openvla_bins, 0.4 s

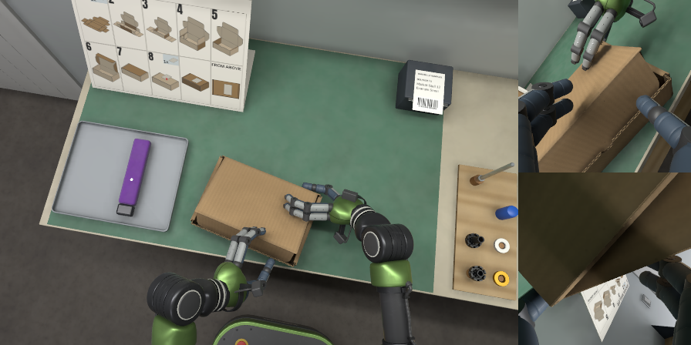R 95 52 928, -86 -27 44, -52 37 -77, 73, tips 0 -45 145, 12 46 147, -12 44 146. L 8 162 845, 56 -50 66, 34 87 37, 67, tips 0 43 145, 12 -41 146, -12 -41 147. Base. Camera 1760, 1 -26 -97

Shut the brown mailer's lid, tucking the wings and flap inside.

128 129 130 157 140 125 147 128 128 128 128 127 128 128 128 128 125 131 118 128 128 128 135 128 128 128 128 128 128 128 128 128 128 128 128
